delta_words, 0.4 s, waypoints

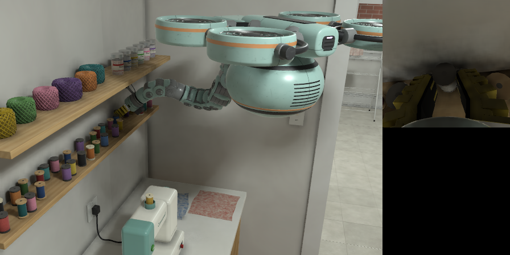R -313 608 1780, -76 63 17, 22 0 97, 25. Camera 1109, 1 35 94, 100 -2 0

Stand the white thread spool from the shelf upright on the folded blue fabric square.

R right 8 up 7 near 2 tipaway 0 close 9
